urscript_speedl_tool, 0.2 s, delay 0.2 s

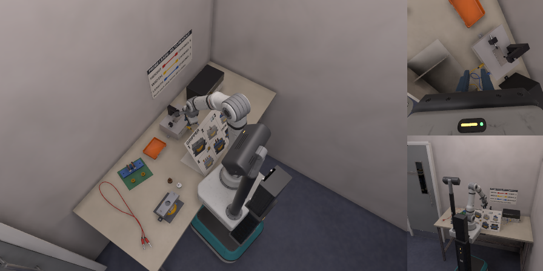R -57 1367 923, -18 97 15, -42 -22 88, 26. Base. Camera 1592, 2 85 52, 100 -3 0

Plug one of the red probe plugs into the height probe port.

speedl(in_tool([0.251, -0.125, 0.003, 0.13, 0.02, -0.69]), a=5)
rq_move(195)
set_base([0.000, 0.000, 0.00])
